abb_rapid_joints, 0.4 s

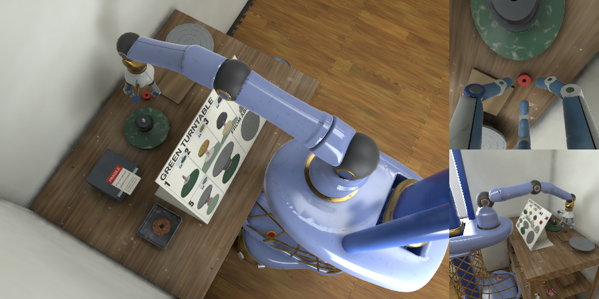R joints 0 74 0 41 1 65 2, 702 -7 57, 0 0 -100, 100 -5 0, 45, tips 0 -31 147, 26 15 147, -27 15 147. Torso joints 556. Base. Camera 228 406 1231, 12 -29 -95, -88 -48 4
MoveAbsJ [0.5,74.1,-0.5,41.3,0.6,64.6,1.8], vmax, fine, tool0;
g_MoveTo 45.4;
Set_thumb [0.0,-30.9,146.9];
Set_index [26.4,15.5,146.8];
Set_middle [-26.6,15.4,146.5];
Set_torso [556.4];
Set_base [0.0,0.0,0.0];

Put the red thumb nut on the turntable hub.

MoveAbsJ [0.5,76.4,-0.5,40.0,0.6,63.5,1.8], vmax, fine, tool0;
g_MoveTo 46.0;
Set_thumb [0.0,-31.1,146.9];
Set_index [26.7,15.8,146.9];
Set_middle [-26.8,15.9,147.1];
